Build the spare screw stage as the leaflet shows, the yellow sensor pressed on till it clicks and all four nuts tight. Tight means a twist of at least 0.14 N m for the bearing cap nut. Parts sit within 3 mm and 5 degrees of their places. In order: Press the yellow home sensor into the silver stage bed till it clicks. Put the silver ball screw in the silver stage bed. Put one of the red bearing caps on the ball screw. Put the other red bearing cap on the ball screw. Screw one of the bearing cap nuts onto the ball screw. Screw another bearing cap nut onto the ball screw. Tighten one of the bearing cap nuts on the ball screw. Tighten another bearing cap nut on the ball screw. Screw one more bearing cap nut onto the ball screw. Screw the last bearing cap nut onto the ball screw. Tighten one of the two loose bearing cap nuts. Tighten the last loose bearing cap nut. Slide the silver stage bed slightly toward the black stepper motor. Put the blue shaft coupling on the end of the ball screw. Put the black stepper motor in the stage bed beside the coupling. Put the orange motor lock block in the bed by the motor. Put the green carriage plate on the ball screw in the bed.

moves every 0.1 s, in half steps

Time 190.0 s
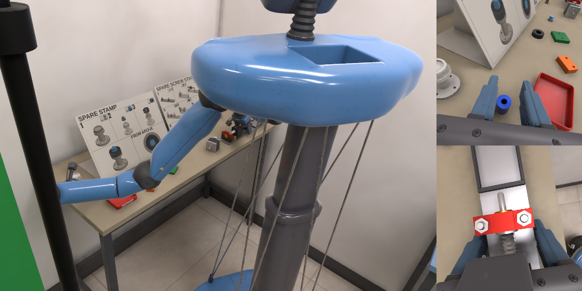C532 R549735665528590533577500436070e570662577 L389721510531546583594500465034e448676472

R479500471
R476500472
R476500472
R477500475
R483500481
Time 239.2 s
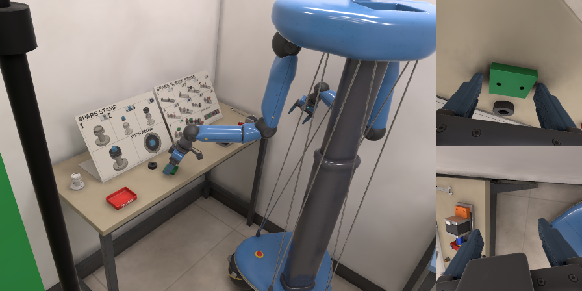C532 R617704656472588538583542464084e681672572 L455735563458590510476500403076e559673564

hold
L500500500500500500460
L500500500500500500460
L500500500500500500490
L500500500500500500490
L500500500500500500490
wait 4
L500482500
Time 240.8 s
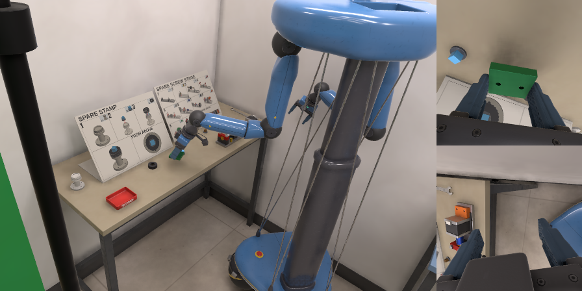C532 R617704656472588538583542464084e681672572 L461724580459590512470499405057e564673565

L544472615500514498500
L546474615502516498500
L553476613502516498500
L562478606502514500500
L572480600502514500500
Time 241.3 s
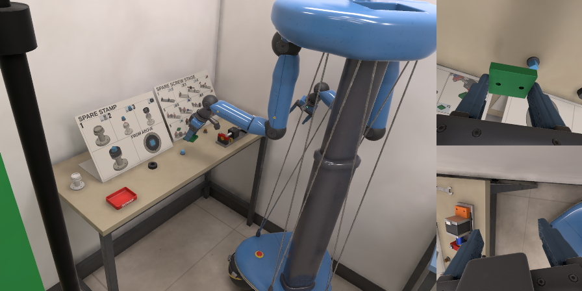C532 R617704656472588538583542464084e681672572 L477717611461591517458499409057e569673563

L583482596502516498500
L592484588502516498500
L598488579502516500500
L605492568500516500500
L608494562500514498500
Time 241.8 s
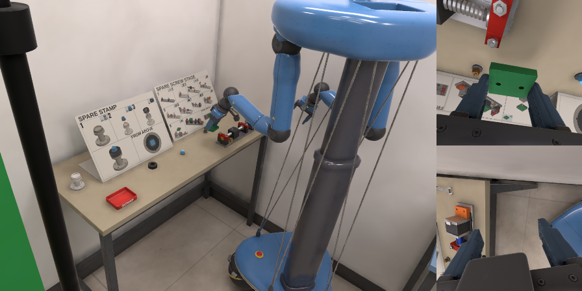C532 R617704656472588538583542464084e681672572 L503713632464590523445499416057e572673556

L613494559502514498500
L611496557502514500500
L606502552502514500500
L591508545502512498500
L554516527
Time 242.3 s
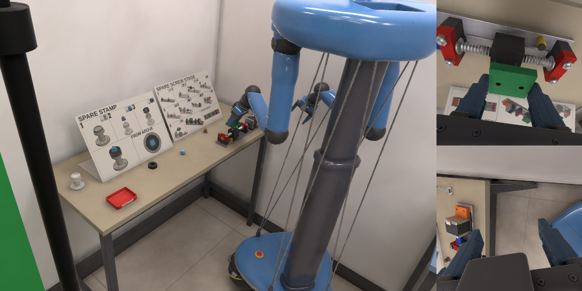C532 R617704656472588538583542464084e681672572 L529713645466590528437500423057e568672552

L518520510
hold
L500504500500502500500
hold
hold
hold
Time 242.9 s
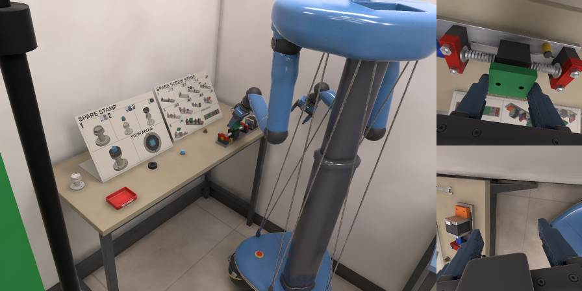C532 R617704656472588538583542464084e681672572 L531716646467590528436500424057e568672552

hold
L502500498
L502504498
L500508500
L500512500
L500512500
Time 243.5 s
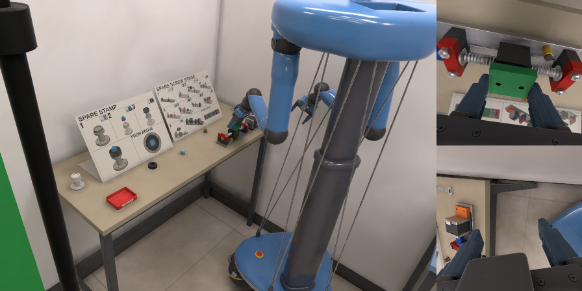C532 R617704656472588538583542464084e681672572 L531718646467590528436500424057e568672552

L500510500
L500510500
L500510498
L500510498
hold
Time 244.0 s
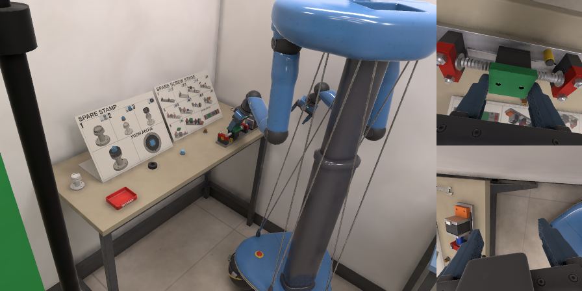C532 R617704656472588538583542464084e681671572 L531721646466590528436500423057e568672551

L500500500
hold
hold
hold
hold
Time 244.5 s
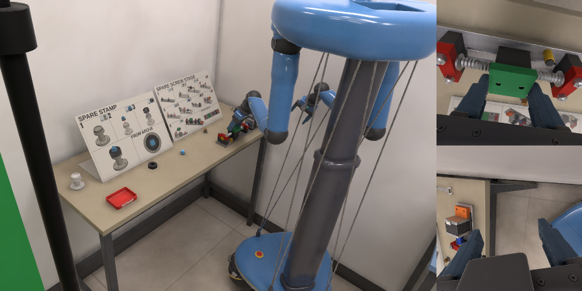C532 R617704656472588538583542464084e681672572 L531721646467590528436500424057e568672551

hold
L500500500500500500513
hold
hold
hold
hold
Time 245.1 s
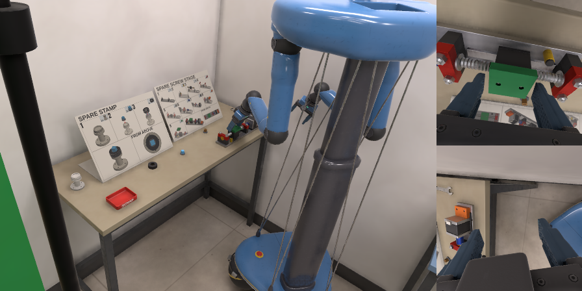C532 R617704656472588538583542464084e681672572 L531721646467590528436500424070e568672551

hold
L500498500
L500488500
L500474500
L492450500502498498500
L479424504505498497500
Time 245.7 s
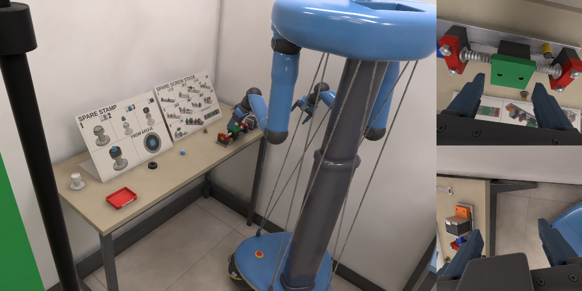C532 R617704656472588538583542464084e681672572 L531715646467590529436501423070e568672552

L454416507512500492500
L428422512521500488500
L431440511519498487500
L452460507512500492500
L475480503507500497500
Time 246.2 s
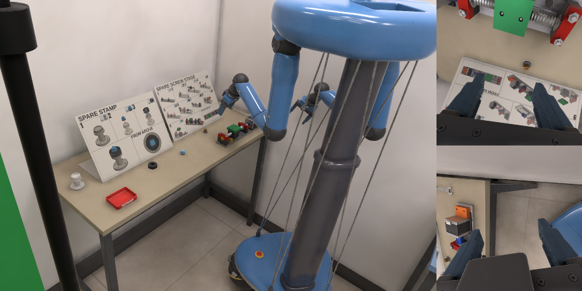C532 R617704656472588538583542464084e681672572 L516697648475588541437517424070e568673559

hold
hold
hold
hold
hold
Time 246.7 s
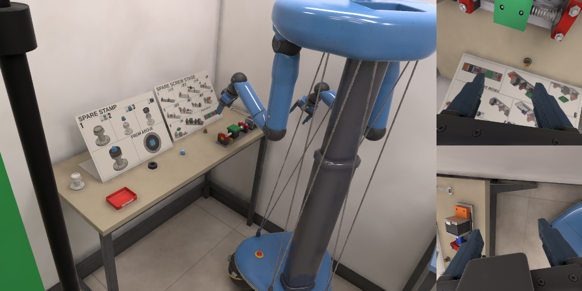C532 R617704656472588538583542464084e681672572 L515696648475587542437518424070e568673560

hold
hold
L500498500
hold
hold
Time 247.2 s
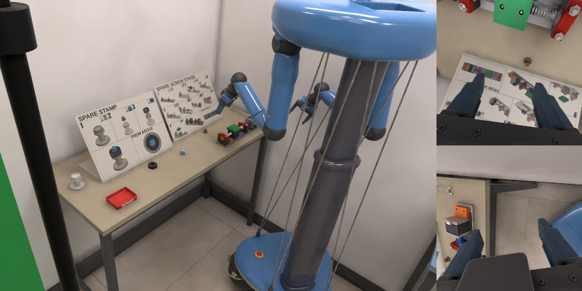C532 R617704656472588538583542464084e681672572 L515696648475587542437518424070e568673560

hold
hold
hold
hold
hold
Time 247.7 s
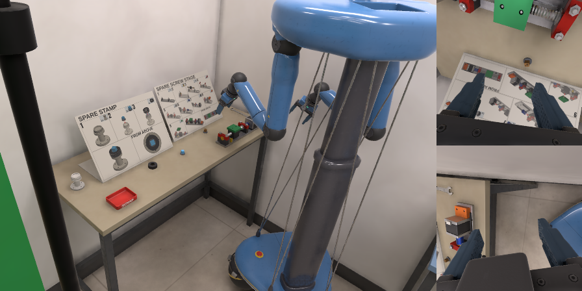C532 R617704656472588538583542464084e681672572 L515696649475587542437518424070e568673560

done
